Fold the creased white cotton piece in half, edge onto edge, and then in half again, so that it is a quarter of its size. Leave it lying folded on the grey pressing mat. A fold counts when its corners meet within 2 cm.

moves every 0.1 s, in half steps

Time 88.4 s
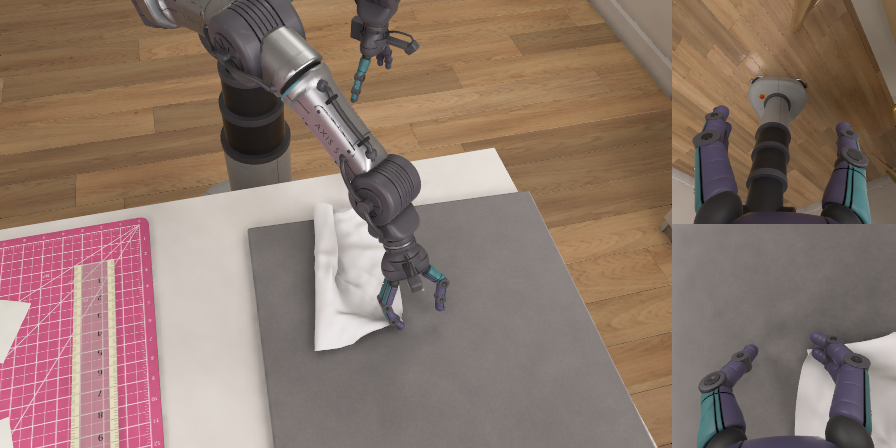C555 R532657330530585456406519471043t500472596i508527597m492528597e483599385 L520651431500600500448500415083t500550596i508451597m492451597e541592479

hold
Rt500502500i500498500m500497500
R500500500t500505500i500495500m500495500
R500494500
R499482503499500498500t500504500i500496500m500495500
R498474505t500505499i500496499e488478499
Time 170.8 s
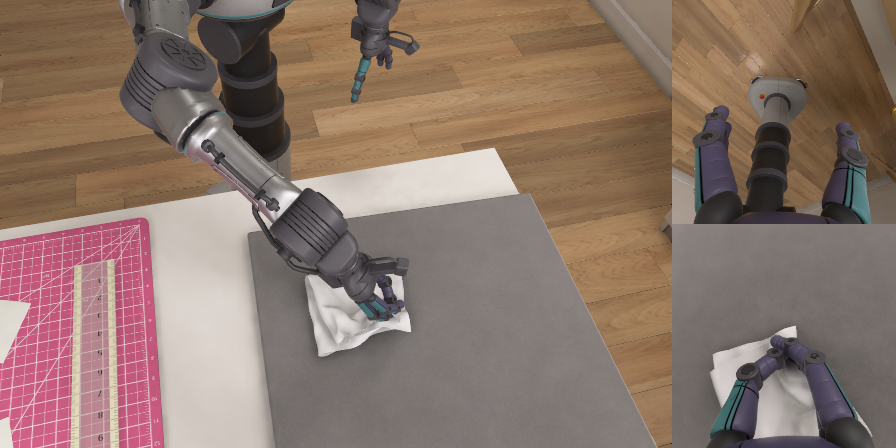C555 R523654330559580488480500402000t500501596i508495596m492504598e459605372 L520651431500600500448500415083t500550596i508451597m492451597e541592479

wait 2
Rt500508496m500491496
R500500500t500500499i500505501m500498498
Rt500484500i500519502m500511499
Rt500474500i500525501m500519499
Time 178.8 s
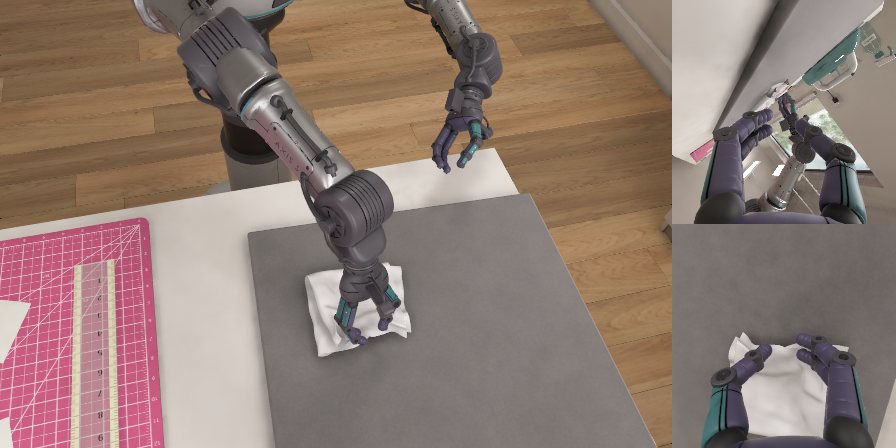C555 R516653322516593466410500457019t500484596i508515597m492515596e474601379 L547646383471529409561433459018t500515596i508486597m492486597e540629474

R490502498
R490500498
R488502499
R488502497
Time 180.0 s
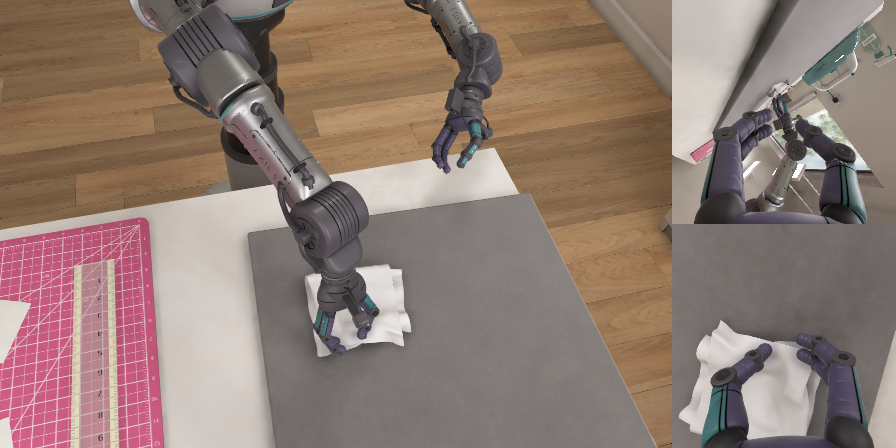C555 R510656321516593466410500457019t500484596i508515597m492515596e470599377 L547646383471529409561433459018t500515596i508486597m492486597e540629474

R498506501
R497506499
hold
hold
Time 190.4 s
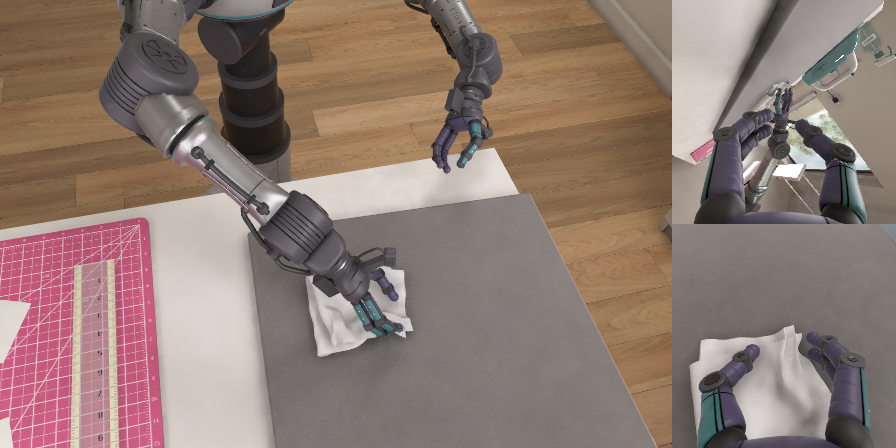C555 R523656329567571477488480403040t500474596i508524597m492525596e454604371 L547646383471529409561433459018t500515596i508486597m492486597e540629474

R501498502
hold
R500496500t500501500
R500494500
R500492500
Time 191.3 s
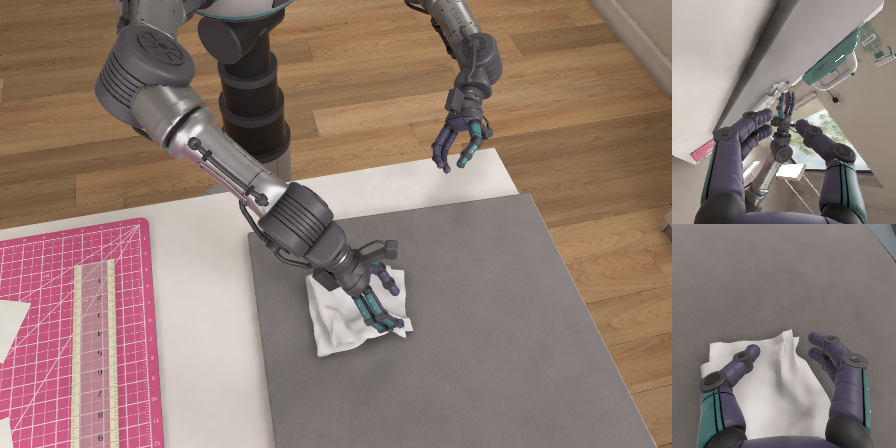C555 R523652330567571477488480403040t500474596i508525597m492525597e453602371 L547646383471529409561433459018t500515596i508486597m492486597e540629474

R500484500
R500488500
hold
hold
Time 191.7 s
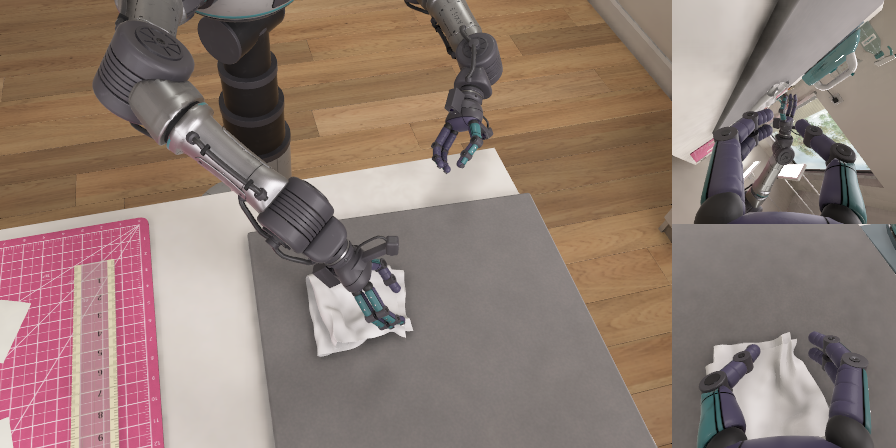C555 R523651329567571477488480403040t500474596i508525597m492525597e453601371 L547646383471529409561433459018t500515596i508486597m492486597e540629474

R495498504501500502500
R489498510504500503500
R485496511504498505500
R484494512503498505500e482492500
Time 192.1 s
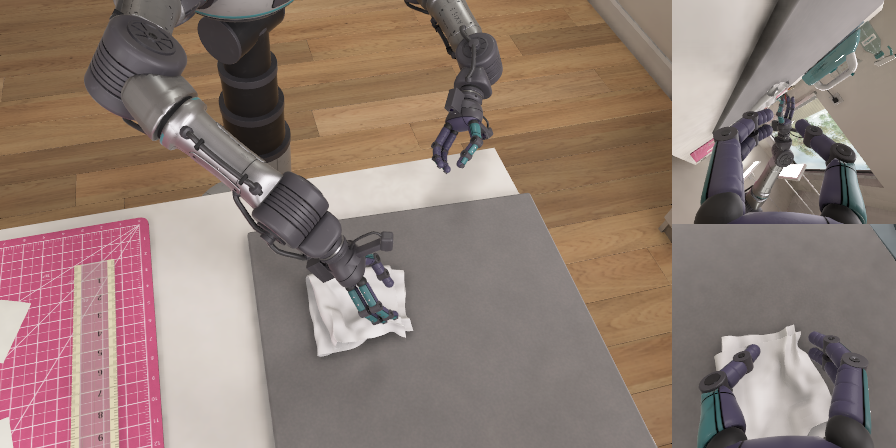C555 R520650331565573479489482402040t500474596i508525597m492525597e451600372 L547646383471529409561433459018t500515596i508486597m492486597e540629474

R484494512503500505500
R482494513505500506500
R480496514506498508500
R480496514506498508500
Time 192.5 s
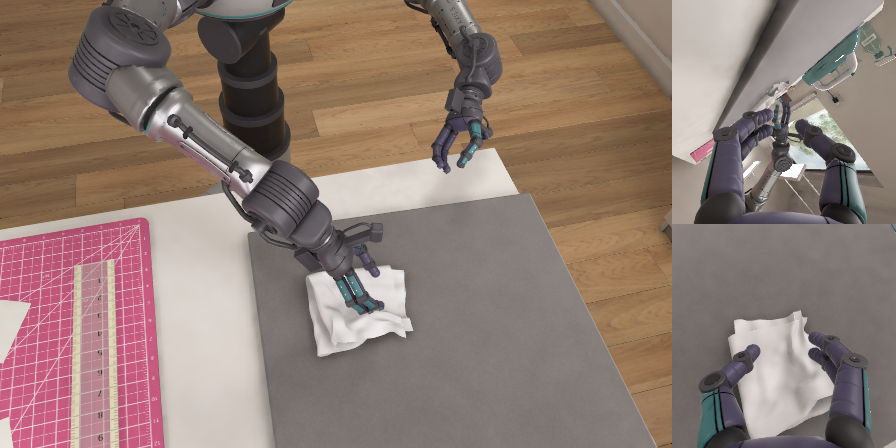C555 R516649334561577482490485402040t500474596i508525597m492525597e448597372 L547646383471529409561433459018t500515596i508486597m492486597e539629474

R481498516505498506500
R479500516506500508500
R480502514506500508500
R482504513506498508500
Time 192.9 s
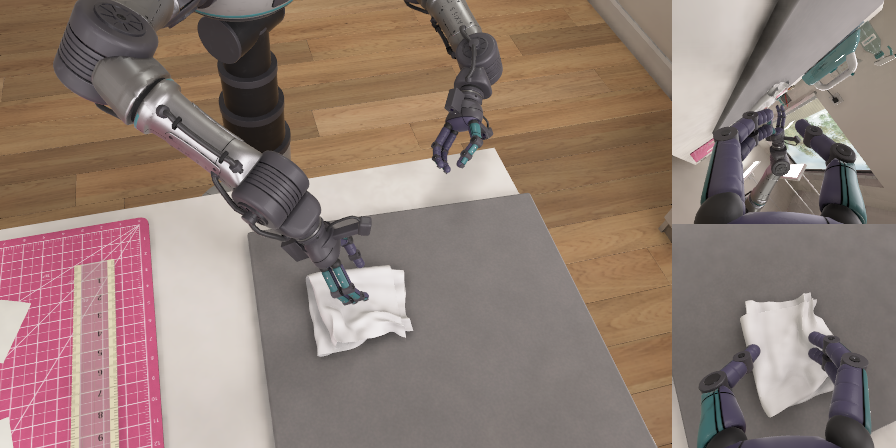C555 R512650337556581486492489401040t500474596i508525597m492525597e445595372 L547646383471529409561433459018t500515596i508486597m492486597e539629474

R481504511506498508500
R481504511506498508500
R485504509506498508500
R486508509506500508500
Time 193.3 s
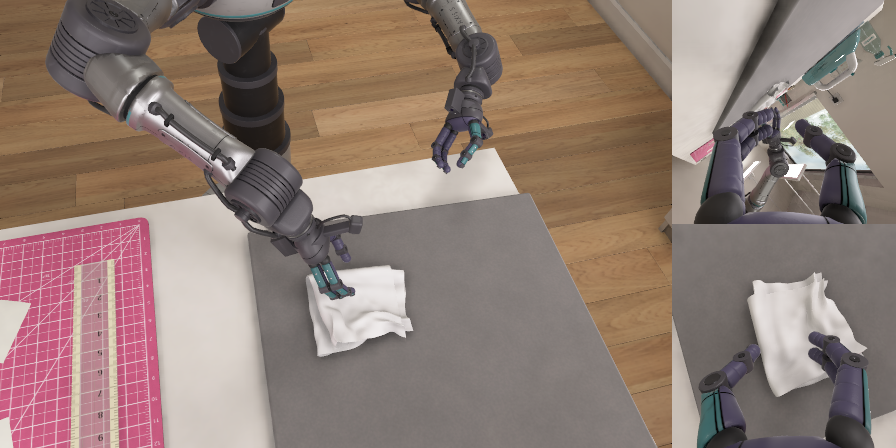C555 R508651340551585491494493400040t500474596i508525597m492525597e443594373 L547646383471529409561433459018t500515596i508486597m492486597e539629474

R488510508506500508500
R491510509505498506500
R494510505503498507500
R495510504503500507500
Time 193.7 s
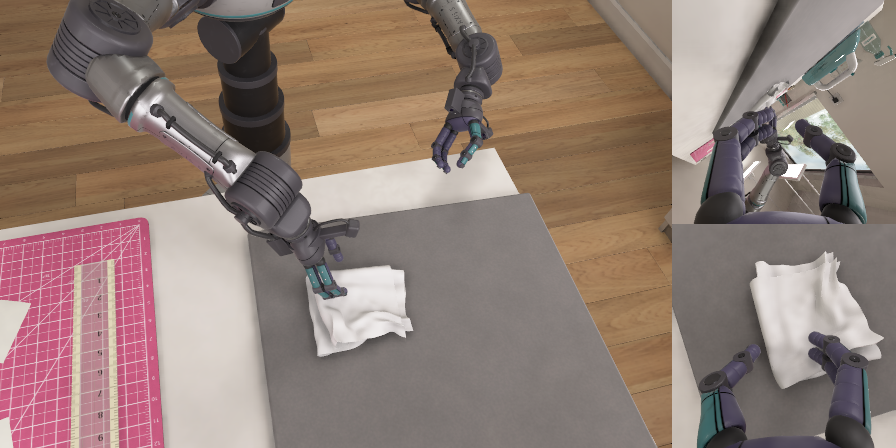C555 R506653341546589494495496400040t500474596i508525597m492525597e443594373 L547646383471529409561433459018t500515596i508486597m492486597e539629474

R497510504505500506500
R496512502504498505500
R498512501503498505500
R498508501503500505500
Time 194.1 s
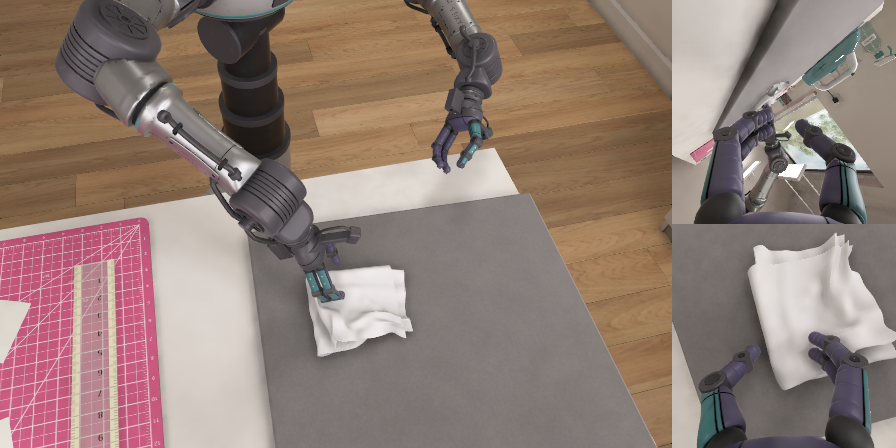C555 R505656341542591497495499400040t500474596i508525597m492525597e445595372 L547646383471529409561433459018t500515596i508486597m492486597e539629474

R498504501
hold
hold
hold
R499500503
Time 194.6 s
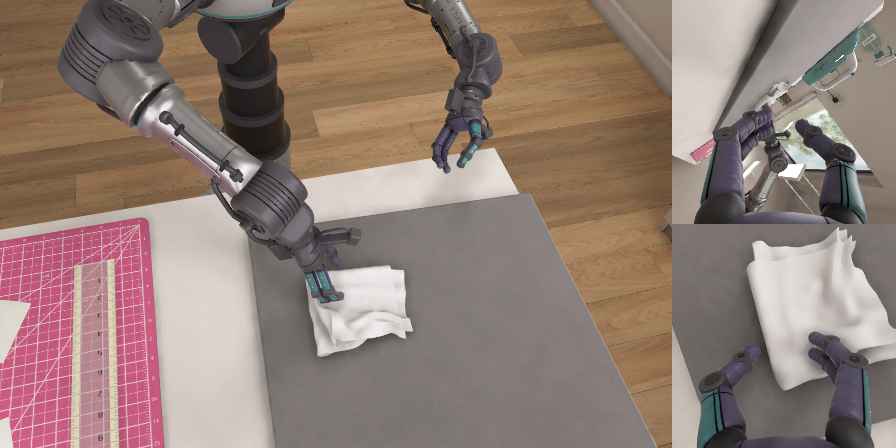C555 R505656342542591498495500400040t500474596i508525597m492525597e446595372 L547646383471529409561433459018t500515596i508486597m492486597e539629474

R500500504
R499500507
R500498509
R500498509
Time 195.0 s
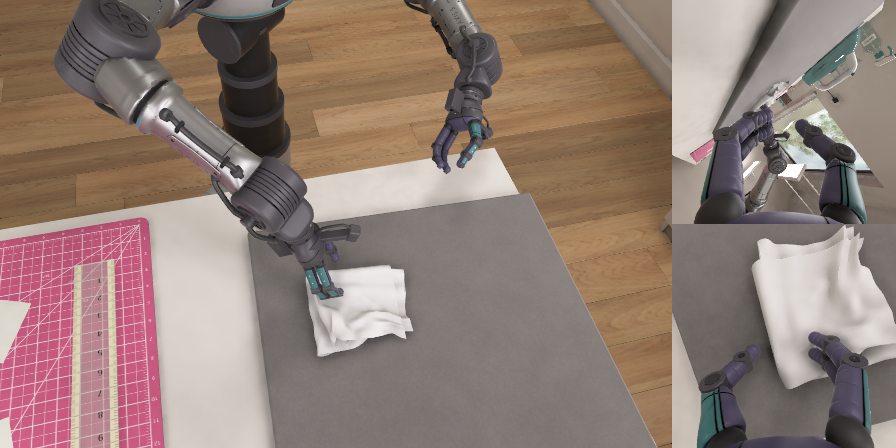C555 R505656343542591498495500400040t500474596i508525597m492525597e445595372 L547646383471529409561433459018t500515596i508486597m492486597e539629474

R499498507
R497500508
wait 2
R501498502
hold
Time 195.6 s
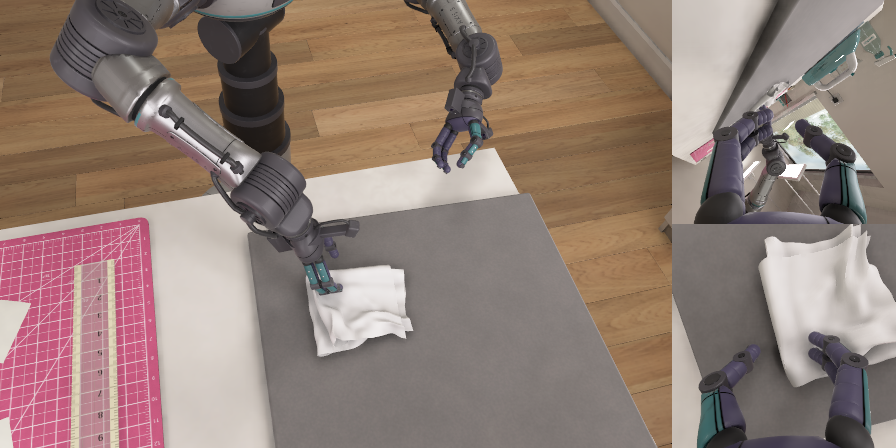C555 R505656344542591498495500400040t500474596i508525597m492525597e444594373 L547646383471529409561433459018t500515596i508486597m492486597e539629474

hold
R500494500499498503500
R500488500499496507500
R503486501498496510500
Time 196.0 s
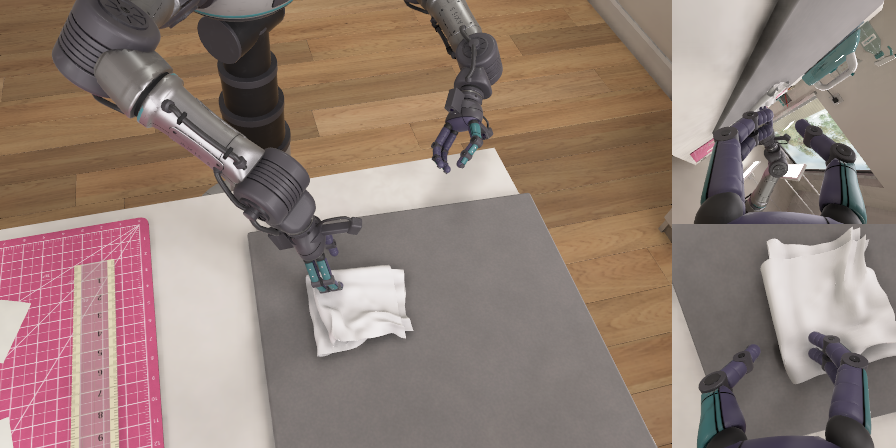C555 R505655344539592498497499400040t500474596i508525597m492525597e445593373 L547646383471529409561433459018t500515596i508486597m492486597e539629474

R504486500498494510500
R504486500498494510500
R504490500498496510500
R502494499e504502500
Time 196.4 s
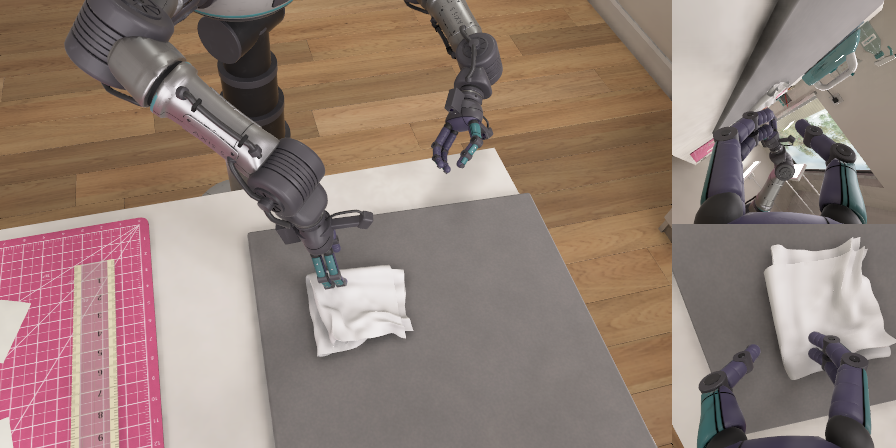C555 R506652344532595497501497400040t500474596i508525597m492525597e449591374 L547646383471529409561433459018t500515596i508486597m492486597e539629474

hold
hold
hold
R503500501500498504500t500501500i500498499m500498500
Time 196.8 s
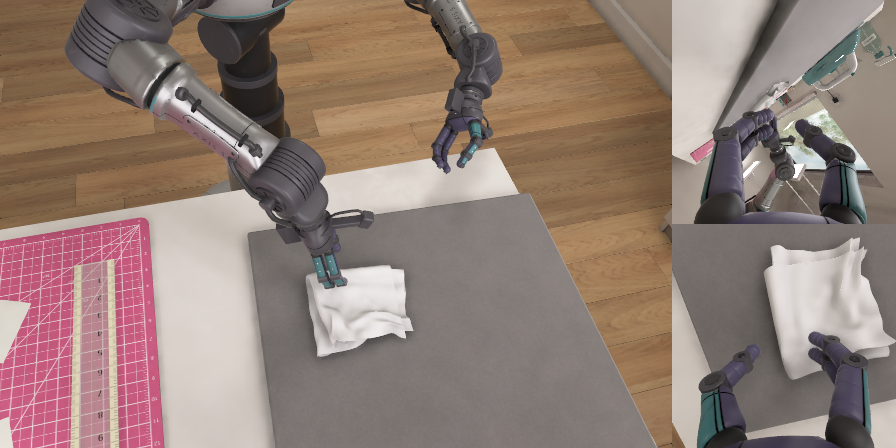C555 R506652344532595498501497400039t500474596i508525597m492525597e449592374 L547646383471529409561433459018t500515596i508486597m492486597e539629474

R504500500498496510500t500505500i500494499m500495500
R505498497497494512500t500508500i500491500m500492500
R505498497497494512500t500508500i500495500m500492500
R504502500496492515500t500505499i500496499m500496499
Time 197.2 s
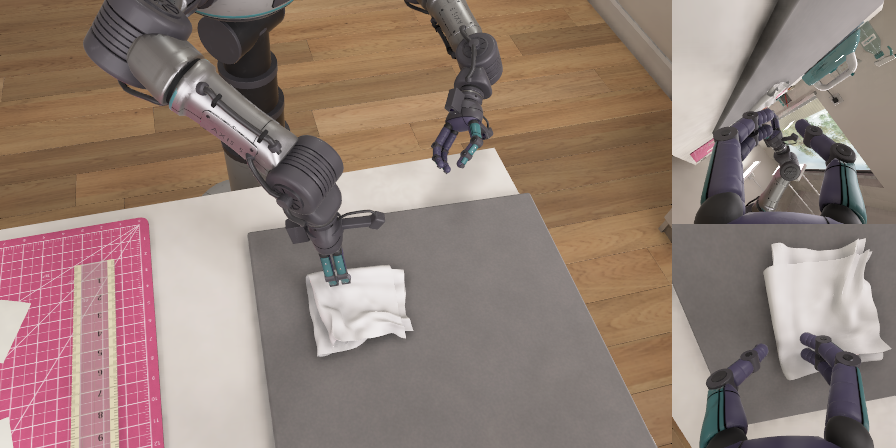C555 R507652344523597497506495400025t500482596i508518597m492518597e454591374 L547646383471529409561433459018t500515596i508486597m492486597e539629474

R506502499495492518500t500501500i500499500m500499500
R505502497497492517500t500502500i500496500m500497500
R504504500496492515500t500503500i500498500m500497500
R504504500496492515500t500510497i500493498m500492498
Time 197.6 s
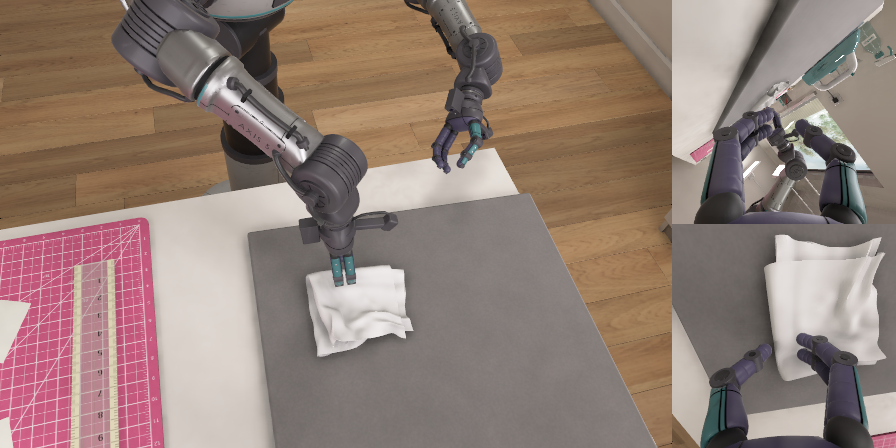C555 R508653343510599495513493401019t500485595i508515596m492515597e460591376 L547646383471529409561433459018t500515596i508486597m492486597e539629474

R504504500496492515500t500501500i500498500m500498500
R502504499497494512500t500502500i500497500m500497500
R500504500498496510500t500507498i500494499m500494498
R500508500498498505500t500498501i500501501m500501501
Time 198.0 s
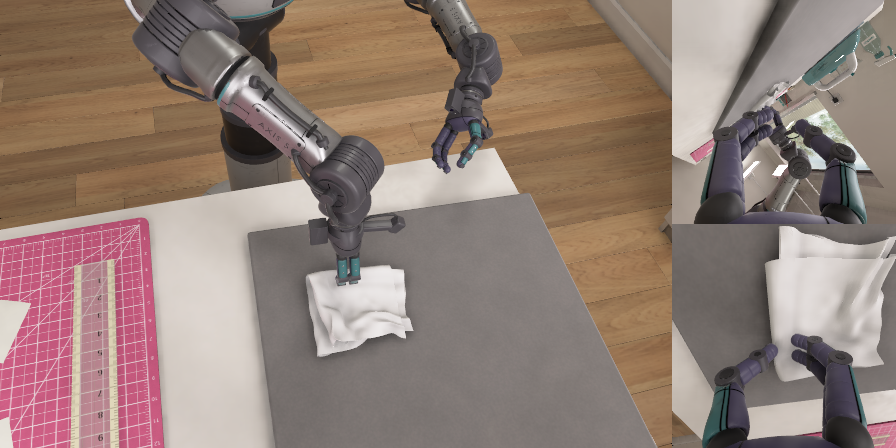C555 R508654343502600493518493402007t500491594i508510596m492510595e465592377 L547646383471529409561433459018t500515596i508486597m492486597e539629474

R500510500499498503500m500503501
R500512500
R500512500
R500508500
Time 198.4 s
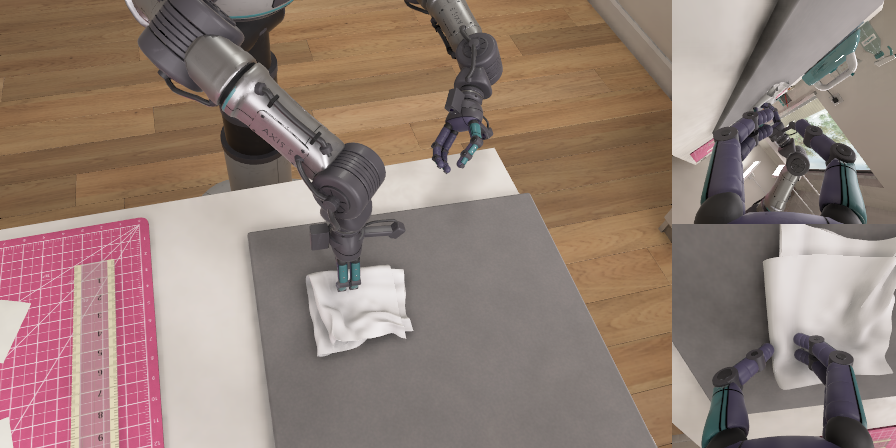C555 R508657343501600493518493402016t500486596i508513597m492513597e466594377 L547646383471529409561433459018t500515596i508486597m492486597e539629474

R500504500
R498502501
hold
R500500500
hold
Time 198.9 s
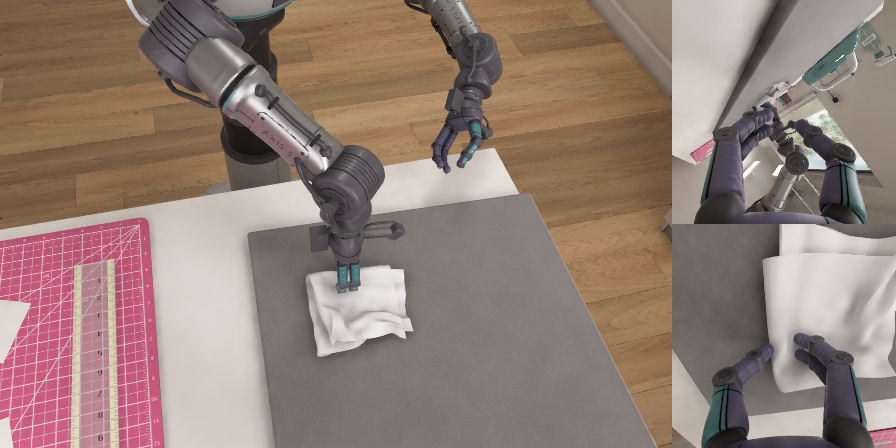C555 R508658343501600493518493402016t500486596i508513597m492514597e466594377 L547646383471529409561433459018t500515596i508486597m492486597e539629474

hold
R497500504493500499500t500501500i500498500m500498500
R496500506488500497500t500504500i500495500m500495500
R499500507488500497500i500495500
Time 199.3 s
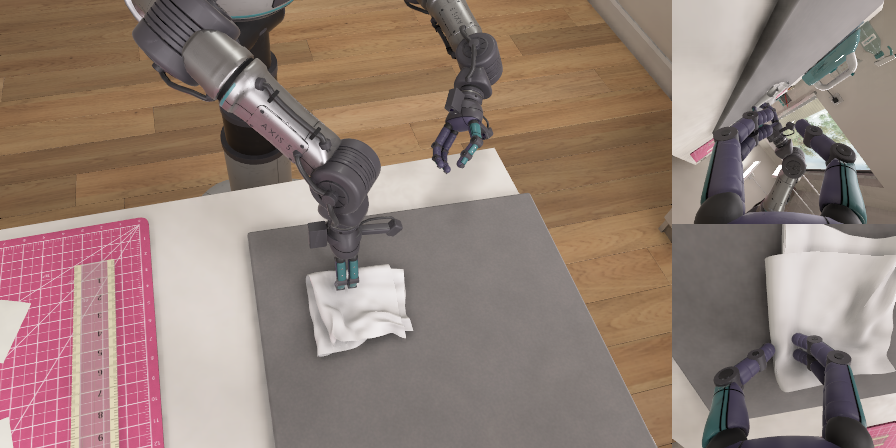C555 R508658344502599487518487403012t500488596i508511597m492511597e465592377 L547646383471529409561433459018t500515596i508486597m492486597e539629474

R499502507t500504500i500494500m500495500
R498502505497500499500t500504500i500494500m500495500
R500500504t500504500i500494500m500495500
R499498503t500505500i500494500m500495500
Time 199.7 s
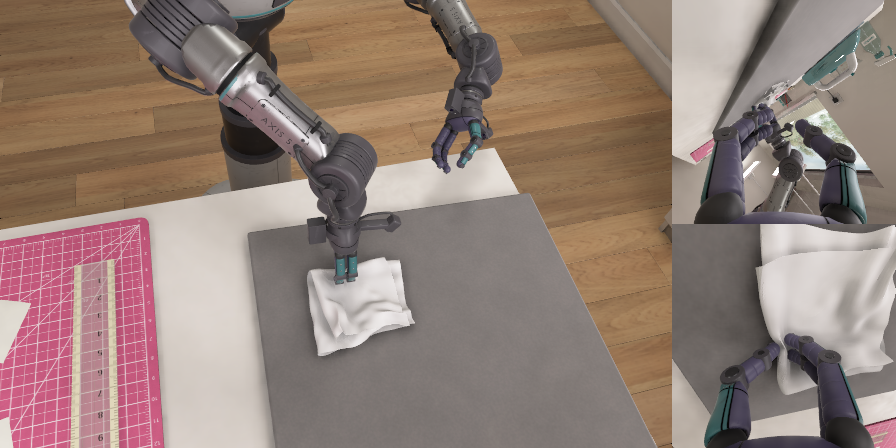C555 R508658345503599485518484403003t500491596i508505597m492506597e465590378 L547646383471529409561433459018t500515596i508486597m492486597e539629474

R499498503t500505500i500494500m500494500
Rt500506499i500493499m500493499
Rt500507499m500492499
Rt500504498i500496498m500495498
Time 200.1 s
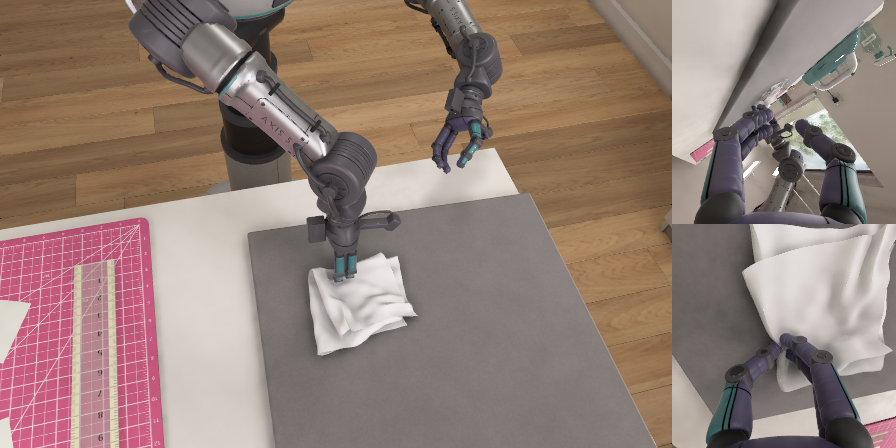C555 R508658345503599485518484403000t500492598i508502598m492505599e465590378 L547646383471529409561433459018t500515596i508486597m492486597e539629474

Rt500511495i500491496m500490495
Rt500517491i500486493m500485492
Rt500520488i500484491m500482490
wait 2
Rm500483491
Rt500517490i500487492m500486492
R499502503t500506496i500499497m500497497
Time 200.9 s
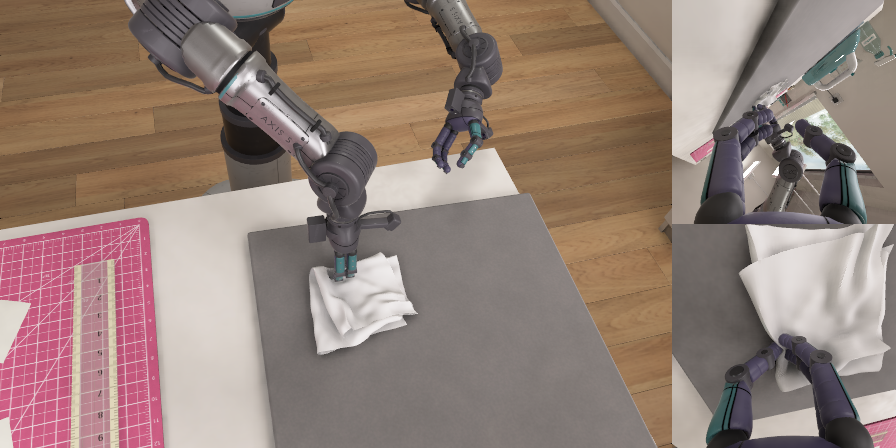C555 R508658345503599485518484403000t500493597i508501598m492504598e465590378 L547646383471529409561433459018t500515596i508486597m492486597e539629474

R498500505t500493499i500512499m500510499
R499498507t500488500i500517500m500514499
R500496509t500486500i500517500m500514499
R498494510t500492500i500510500m500508500
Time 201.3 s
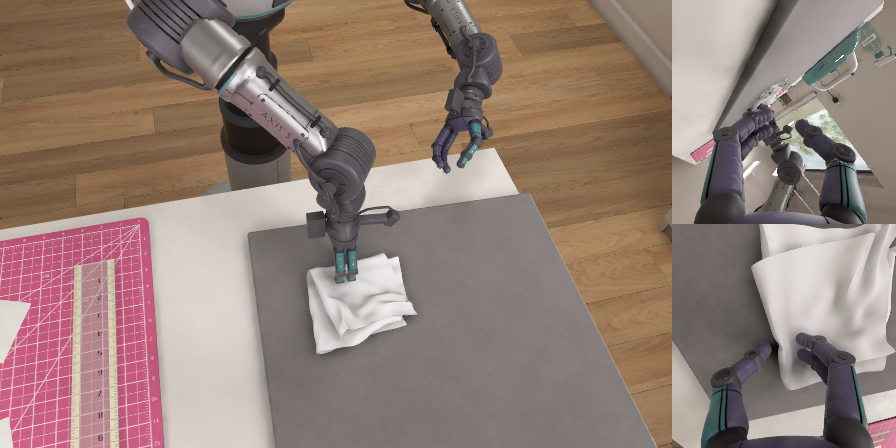C555 R507658347503599485518484403024t500482596i508517597m492517597e464589378 L547646383471529409561433459018t500515596i508486597m492486597e539629474

R498492510i500504500m500503500
R497488508
R498484505
R500482504
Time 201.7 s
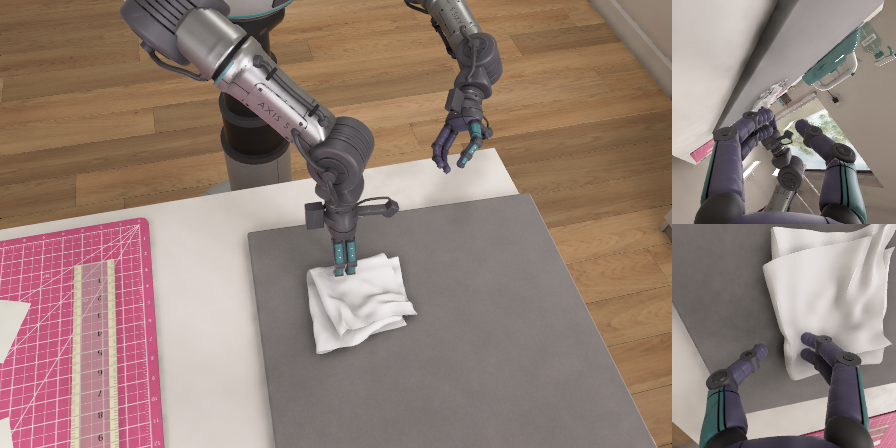C555 R507655348503599485518484403027t500480596i508519597m492519597e463587379 L547646383471529409561433459018t500515596i508486597m492486597e539629474

R499482503i500499500
R498484501
R500488500
hold
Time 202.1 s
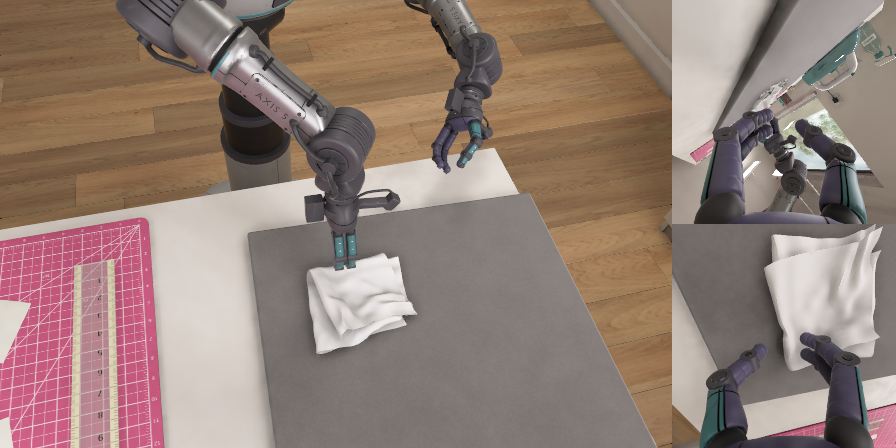C555 R507652348503599485518484403027t500480596i508518597m492519597e462585379 L547646383471529409561433459018t500515596i508486597m492486597e539629474

R500498500
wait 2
R505498496499506498500
R511498490497514495500
R515498489497516493500
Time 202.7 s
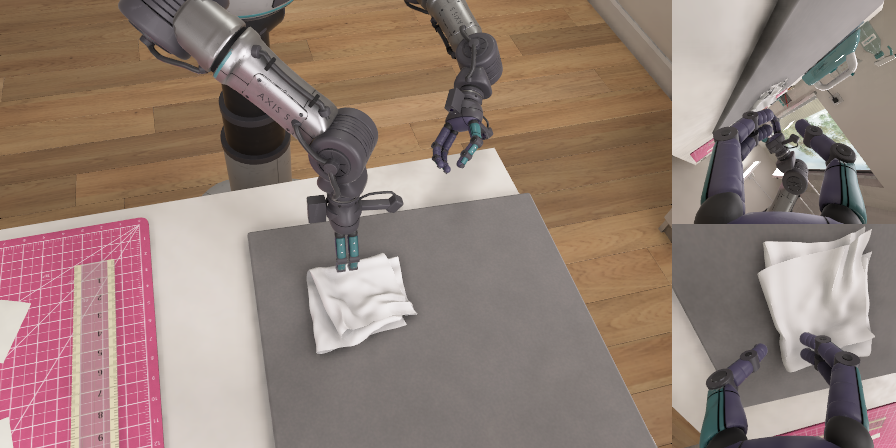C555 R508652347504599484513483402027t500480596i508518597m492519597e463585380 L547646383471529409561433459018t500515596i508486597m492486597e539629474

R516496488497518493500
R516496486498520490500
R517498485498522490500e505510497
R519498484498522490500
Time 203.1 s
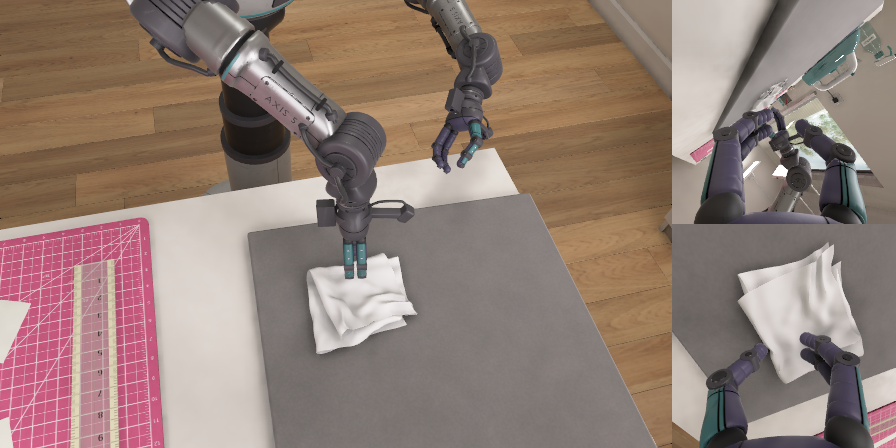C555 R512651344508598481497481402027t500480596i508518597m492519597e466587379 L547646383471529409561433459018t500515596i508486597m492486597e539629474

R521498484497524488500
R521498484497526488500
R520498482497526488500
R520498482495526489500
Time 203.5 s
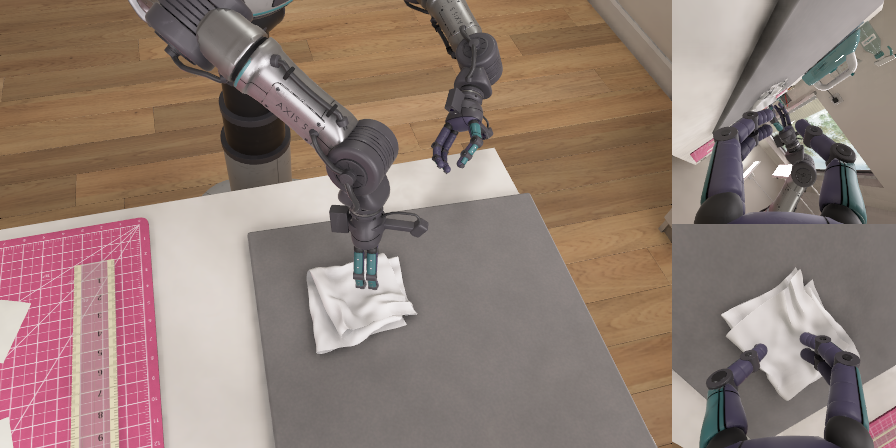C555 R517651340512596477476480405027t500480596i508518597m492519597e469589380 L547646383471529409561433459018t500515596i508486597m492486597e539629474

R522500481494528487500
R522500481496528486500
R521500484496528486500
R519502484496530486500
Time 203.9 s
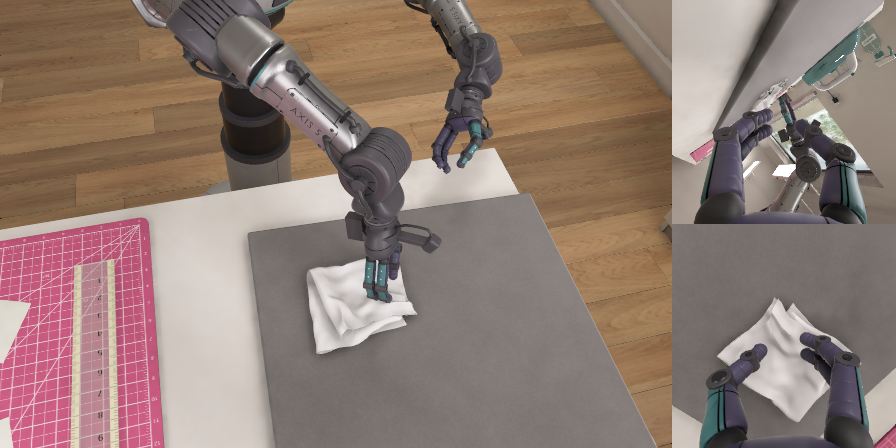C555 R522651336516594470454480413027t500480596i508518597m492519597e474592381 L547646383471529409561433459018t500515596i508486597m492486597e539629474

R518502483496530486500
R517500483496528486500
R517502485496528486500
R516504488496528486500
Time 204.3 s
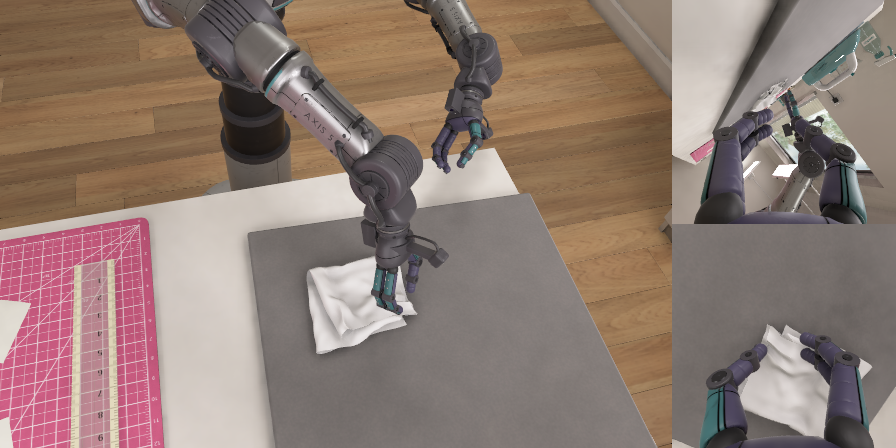C555 R526652332518591464434484427027t500480596i508518597m492519597e478596382 L547646383471529409561433459018t500515596i508486597m492486597e539629474

R515504491496528486500
R511502490497528488500
R511502490497528488500
R509506491497526488500
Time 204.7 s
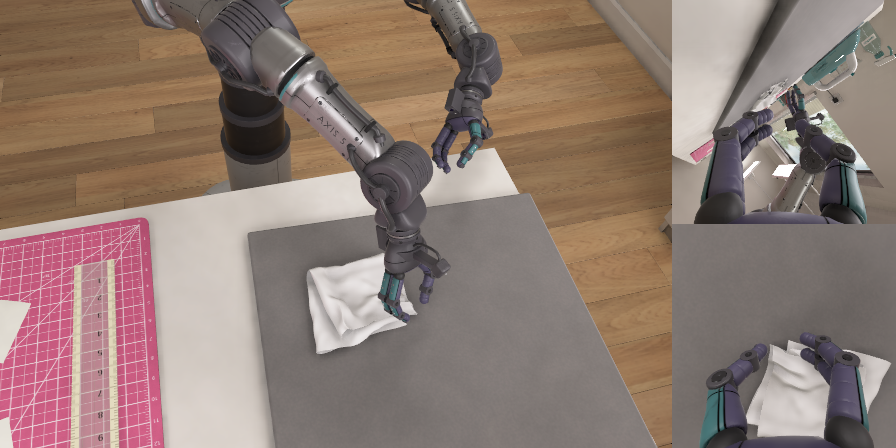C555 R529652330518589457418489443027t500480596i508518597m492519597e481599384 L547646383471529409561433459018t500515596i508486597m492486597e539629474

R508506494495524489500
R506504495496522491500
R505504496498522490500
R503504496498520490500
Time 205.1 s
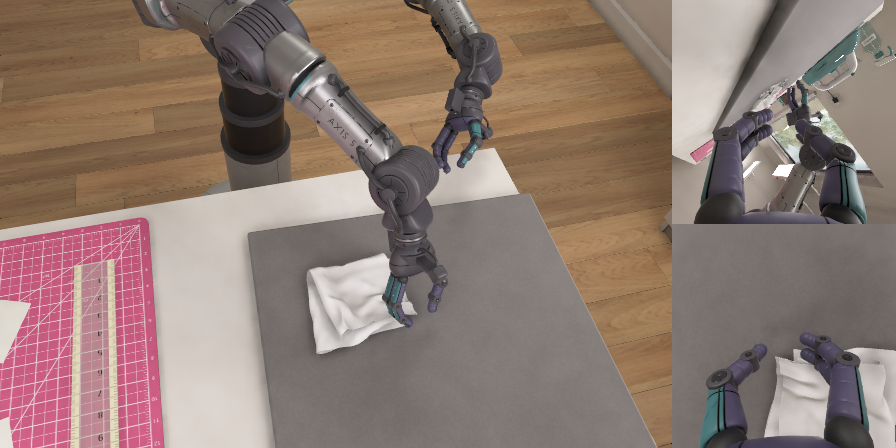C555 R531654328517586452409495459027t500480596i508518597m492519597e484602385 L547646383471529409561433459018t500515596i508486597m492486597e539629474

R502504499497518493500
R500504500497516493500
R500504500499514494500
R500500500500508496500
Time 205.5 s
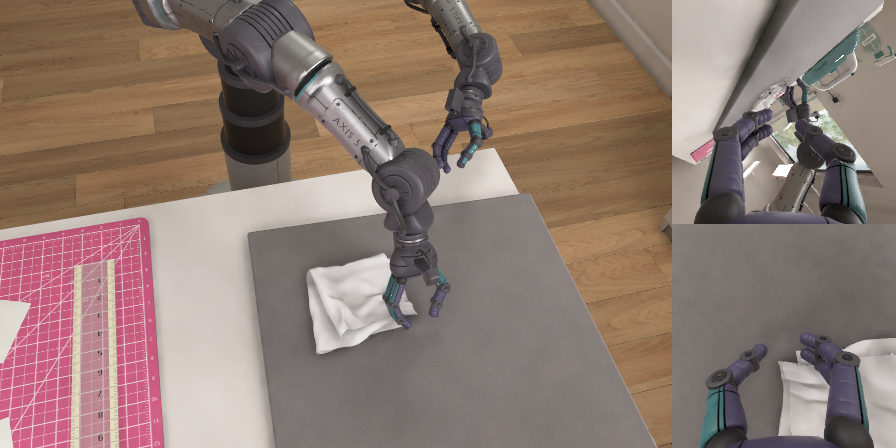C555 R531655328515584448404500471027t500480596i508518597m492519597e485602386 L547646383471529409561433459018t500515596i508486597m492486597e539629474

hold
hold
R499502503
R499506503
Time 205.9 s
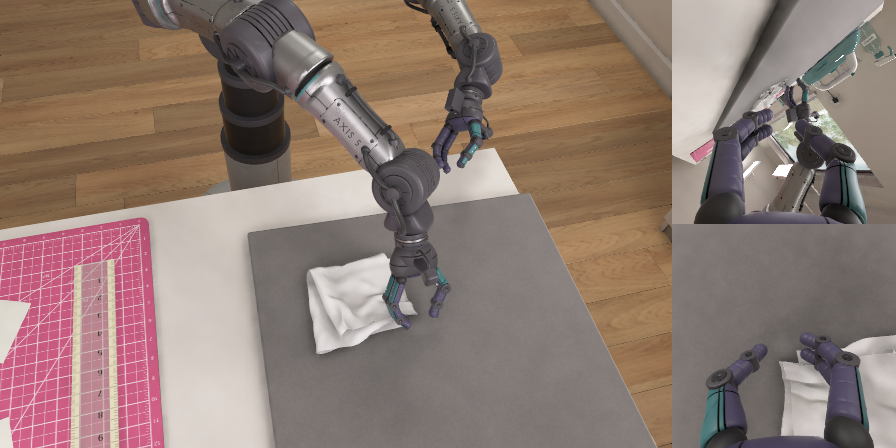C555 R531655328516584448404500472027t500480596i508518597m492519597e485602386 L547646383471529409561433459018t500515596i508486597m492486597e539629474

R496506502
R496508502
R496508502
R499506503
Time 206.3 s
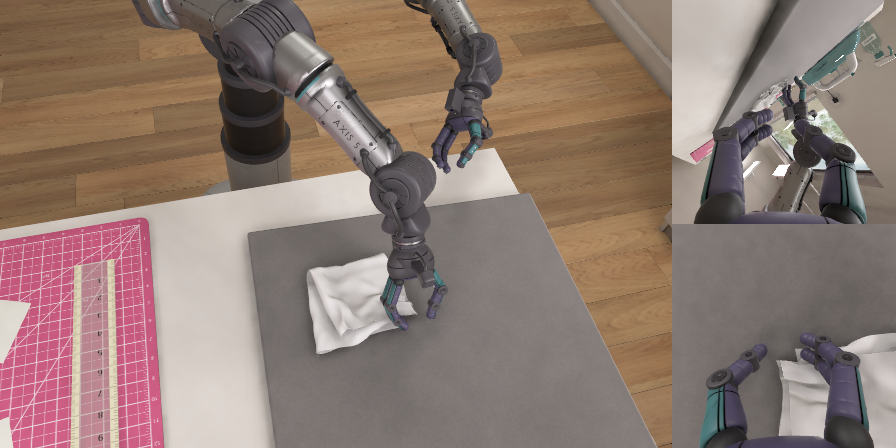C555 R531657329516584448404500472027t500480596i508518597m492519597e485602386 L547646383471529409561433459018t500515596i508486597m492486597e539629474

R499504503
R498506501
hold
hold
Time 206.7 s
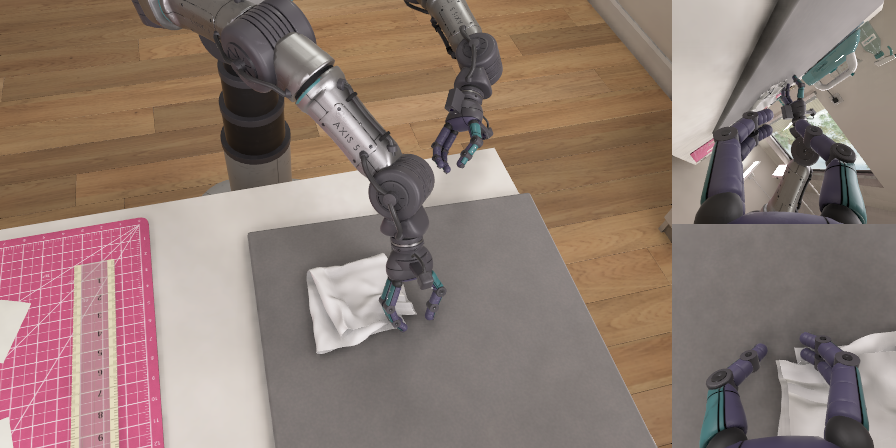C555 R530658329516584448404500472027t500480596i508518597m492519597e485602386 L547646383471529409561433459018t500515596i508486597m492486597e539629474

R500500500
R501500497
R503500496
R503500496
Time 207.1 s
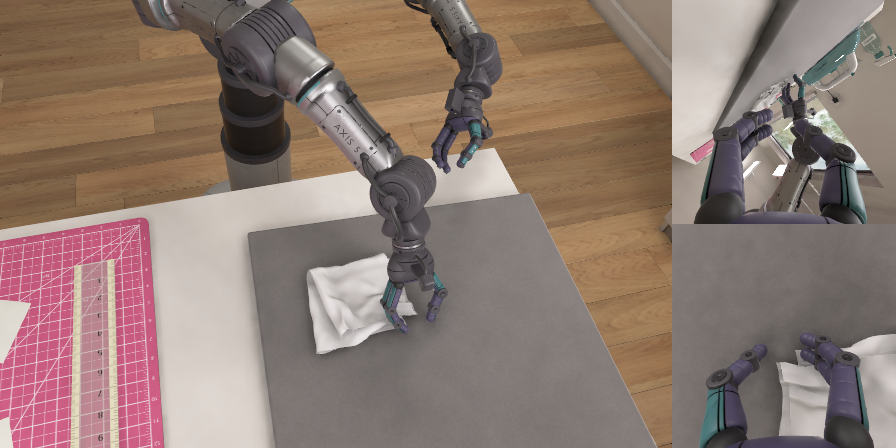C555 R531658328516584448404500472027t500480596i508518597m492519597e485603386 L547646383471529409561433459018t500515596i508486597m492486597e539629474

R502500495
R502500495
R500500496
R500500496
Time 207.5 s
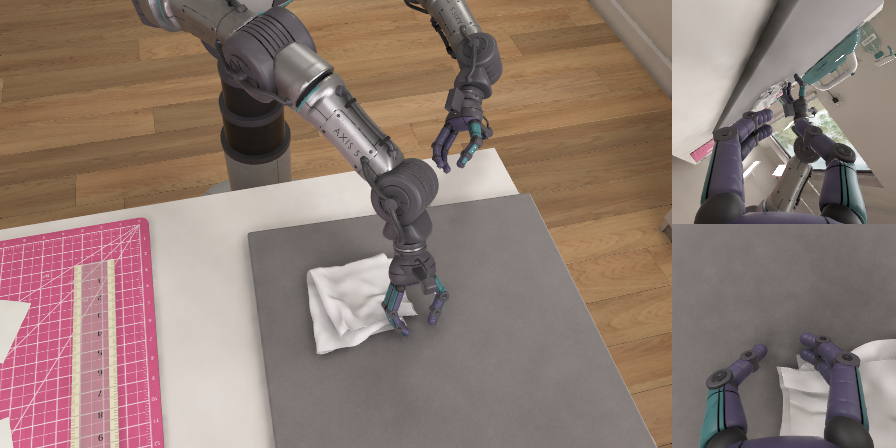C555 R531658327516584448404500472027t500480596i508518597m492518597e486606386 L547646383471529409561433459018t500515596i508486597m492486597e539629474

R502502495
R503502496
R503502496
R503502496
